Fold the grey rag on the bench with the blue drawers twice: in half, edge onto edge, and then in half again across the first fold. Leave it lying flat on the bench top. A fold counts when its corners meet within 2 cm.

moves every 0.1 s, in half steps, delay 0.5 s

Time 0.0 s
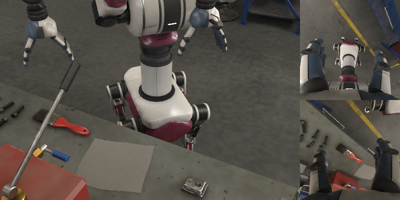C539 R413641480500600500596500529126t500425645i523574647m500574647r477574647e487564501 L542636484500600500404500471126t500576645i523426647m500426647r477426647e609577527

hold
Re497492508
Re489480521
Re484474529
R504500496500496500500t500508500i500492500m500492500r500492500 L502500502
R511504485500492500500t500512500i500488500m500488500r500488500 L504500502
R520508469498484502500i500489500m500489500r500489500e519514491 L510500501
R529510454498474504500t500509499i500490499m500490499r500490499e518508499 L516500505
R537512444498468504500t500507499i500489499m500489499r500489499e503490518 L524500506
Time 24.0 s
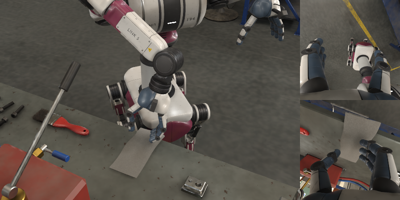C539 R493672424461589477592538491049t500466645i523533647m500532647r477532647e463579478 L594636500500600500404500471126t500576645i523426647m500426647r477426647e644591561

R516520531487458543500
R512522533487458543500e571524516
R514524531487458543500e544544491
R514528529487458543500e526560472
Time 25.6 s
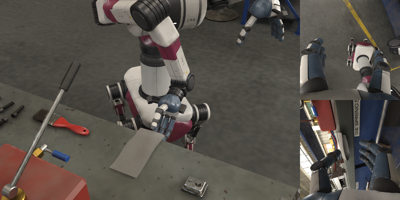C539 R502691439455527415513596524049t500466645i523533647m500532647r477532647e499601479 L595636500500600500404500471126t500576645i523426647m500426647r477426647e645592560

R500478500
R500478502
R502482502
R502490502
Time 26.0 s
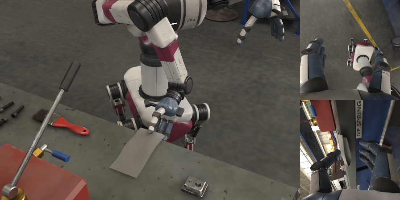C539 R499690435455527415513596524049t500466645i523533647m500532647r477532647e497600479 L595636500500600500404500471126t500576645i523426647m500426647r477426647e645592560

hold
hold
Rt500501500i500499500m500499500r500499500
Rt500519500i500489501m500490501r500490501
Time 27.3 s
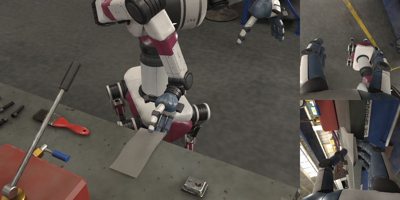C539 R499685435455527415513596524010t500487646i523516648m500515647r477517648e496595480 L595636500500600500404500471126t500576645i523426647m500426647r477426647e645592560

R498490496510500495500e472480494
R493480490521500491500
R489468483533500484500
R487460477541500479500r500498499
R484458475545500475500
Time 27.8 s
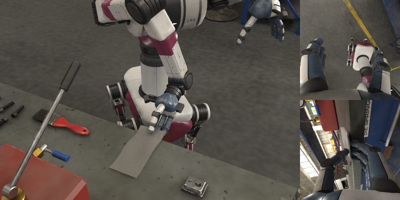C539 R499685435455527415513596524002t500488646i523510647m500508646r477510647e496595480 L595636500500600500404500471126t500576645i523426647m500426647r477426647e645592560

R484458473547500475500r500499500e370456502
R484456465547500475500e368476500
R479458455547500475500e376494500
R475458449545500475500e394512497
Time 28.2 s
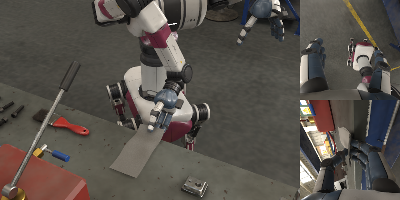C539 R499681434458542420519591537002t500488646i523511647m500508646r477511647e486587479 L595636500500600500404500471126t500576645i523426647m500426647r477426647e645592560

R473464446543500477500
R470482442537498480500
R470504444531498484500
R473522446521500489500
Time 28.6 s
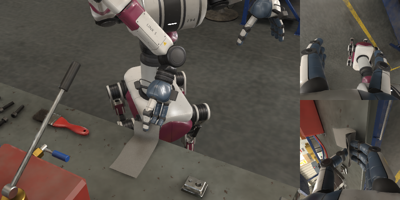C539 R495672427469576443535565567002t500488646i523510647m500508646r477509647e452576480 L595636500500600500404500471126t500576645i523426647m500426647r477426647e644591561

R475534449514500493500
R477538455508500496500
R480536461506500496500
R484532467
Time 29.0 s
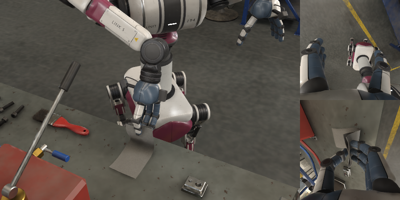C539 R490666417482592466543538582002t500488646i523510647m500508646r477509647e440581478 L595636500500600500404500471126t500576645i523426647m500426647r477426647e645592560

R486526473502500500500
R491518483
R495510490
R498504494
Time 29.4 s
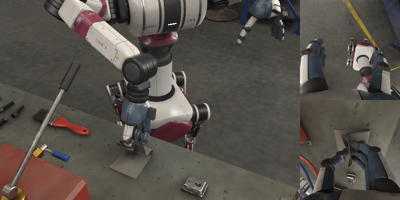C539 R484674406489597479545524586002t500488646i523510647m500508646r477509647e438593472 L594636500500600500404500471126t500576645i523426647m500426647r477426647e645592560

hold
R500502500
hold
hold
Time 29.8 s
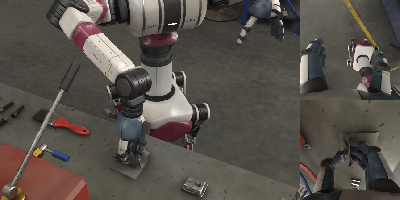C539 R482678401489598481545522586002t500488646i523510647m500508646r477509647e439597470 L595636500500600500404500471126t500576645i523426647m500426647r477426647e645592560

R498500498t500495499i500505500m500508501r500505500
R496500494t500485499i500513500m500518501r500514500
R496500494t500475498i500520500m500529500r500519500
R496498494t500474499i500524500m500526500r500521500
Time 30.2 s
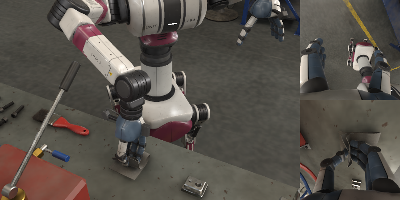C539 R482679400489598481545522586002t500488646i523510647m500508646r477509647e440597470 L595636500500600500404500471126t500576645i523426647m500426647r477426647e645592560

R496498494t500482500m500517500r500519500
R496496494i500511500m500507500
R496486494
R496472498t500499500
R503458516e487484509
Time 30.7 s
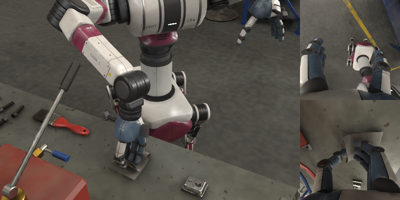C539 R481679399489598481545522586026t500478645i523520647m500522647r477519647e439597469 L595636500500600500404500471126t500576645i523426647m500426647r477426647e645592560

R514448535e481472517
R521444551e485458523
R526446560
R526448562502500500500
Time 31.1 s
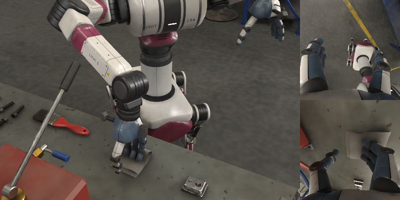C539 R480677398489597480545522586059t500461645i523537647m500538647r477537647e439596470 L595636500500600500404500471126t500576645i523426647m500426647r477426647e645592560

R526448562
R526450562
R526452559
R519462545
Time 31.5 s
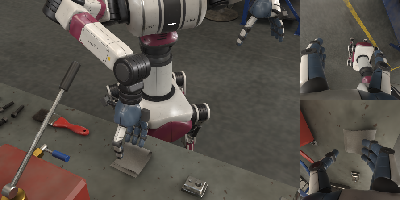C539 R483666406489597480545523586059t500461645i523538647m500538647r477538647e436588475 L595636500500600500404500471126t500576645i523426647m500426647r477426647e645592560

R512476529
R507490514
R502496504
hold
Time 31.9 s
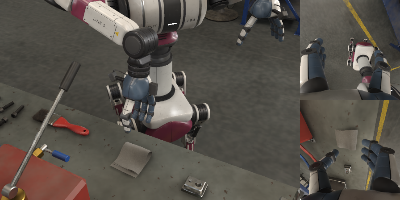C539 R489654420490597480545523586059t500461645i523538647m500538647r477538647e434580480 L595636500500600500404500471126t500576645i523426647m500426647r477426647e644592560

hold
R497510490500498500500
R495522480498498500500
R490536467496498502500
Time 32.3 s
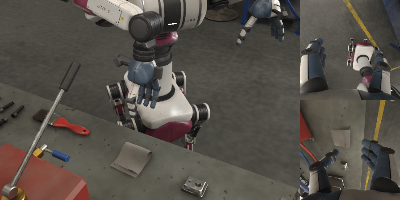C539 R491650425490598480545522586059t500461645i523538647m500538647r477538647e434577482 L595636500500600500404500471126t500576645i523426647m500426647r477426647e645592560

R485548457494498502500e503530478
R483552453494496502500
R483550453492496502500
R485546457
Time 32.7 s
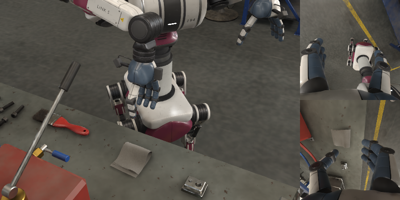C539 R490652423490597480545522587059t500461645i523538647m500538647r477538647e434578481 L595636500500600500404500471126t500576645i523426647m500426647r477426647e645592560

R490542463494498502500
R490542473
R493542482
R493536486
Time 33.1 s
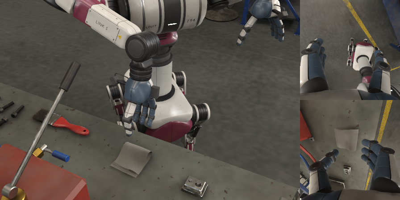C539 R487661415488597477543526587059t500461645i523538647m500538647r477538647e435583478 L594636500500600500404500471126t500576645i523426647m500426647r477426647e645592560

R495532488
R496526492
R496520494
R498514494
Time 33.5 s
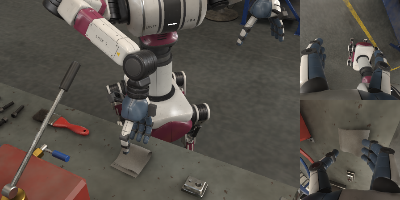C539 R485672407487596474541529586059t500461645i523538647m500538647r477538647e437589473 L595636500500600500404500471126t500576645i523426647m500426647r477426647e645592560

R498510496
hold
R498508498
Ri500502500
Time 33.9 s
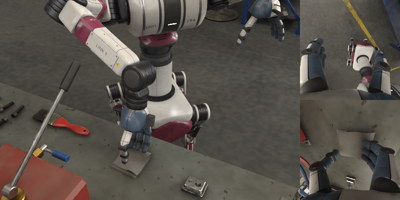C539 R484677405487596474541529586059t500461645i523538647m500538647r477538647e438592472 L595636500500600500404500471126t500576645i523426647m500426647r477426647e645592560

Rm500501500
R498504498i500503501
R498496498e494502500
R500484500i500503501
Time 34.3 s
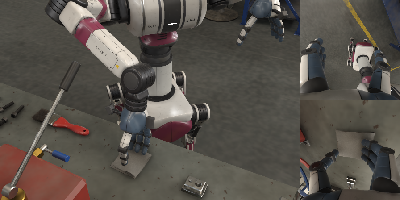C539 R484678405488596474541529586059t500461645i523537646m500538646r477538647e438593472 L595636500500600500404500471126t500576645i523426647m500426647r477426647e645592560

R500464504
R505444514
R512438533502502498500i500499500
R519440549506502498500
R522438557508504498500e488466525
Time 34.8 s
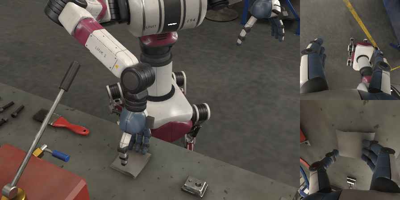C539 R484677405488596474541529586060t500461645i523538647m500538646r477538647e438593472 L595636500500600500404500471126t500576645i523426647m500426647r477426647e645592560

R522438559508504498500e487470523
R517446555506504498500
R515456545506502498500
R512470531
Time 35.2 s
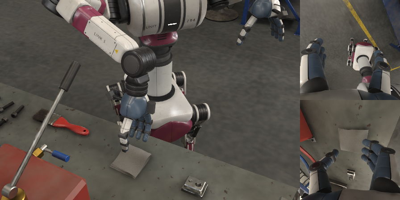C539 R486664411488596475542527586060t500461645i523539647m500538646r477538647e436585476 L595636500500600500404500471126t500576645i523426647m500426647r477426647e645592560

R507480520504502500500
R505490510
hold
hold
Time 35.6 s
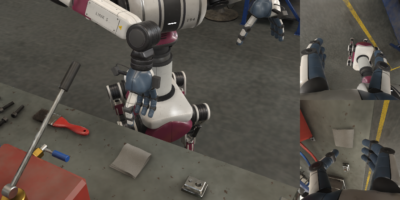C539 R490654422490597478545524586060t500461645i523539647m500538646r477538647e434580480 L594636500500600500404500471126t500576645i523426647m500426647r477426647e644591561

hold
hold
hold
hold
